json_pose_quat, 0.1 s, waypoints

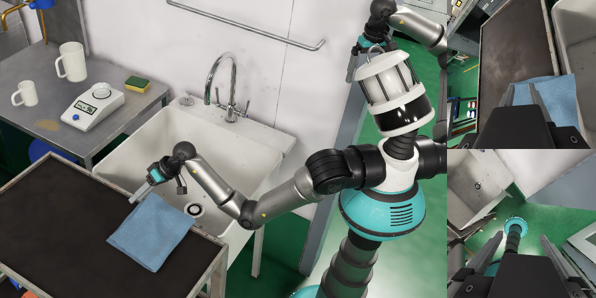R 334 -61 1287, 0 0 -100, 0 -100 0, 80. L 257 663 979, 3 66 -75, 61 -61 -51, 30. Camera -708 677 2072, 70 -21 -68, -24 -97 4
{"right": {"position": [0.334, -0.061, 1.287], "rotation": [0.001, -1.000, 0.001, 0.000], "gripper": 0.080}, "left": {"position": [0.257, 0.663, 0.979], "rotation": [0.330, -0.888, -0.294, -0.127], "gripper": 0.030}}

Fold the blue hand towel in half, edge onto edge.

{"left": {"position": [0.225, 0.700, 0.969], "rotation": [0.264, -0.897, -0.315, -0.164], "gripper": 0.033}}
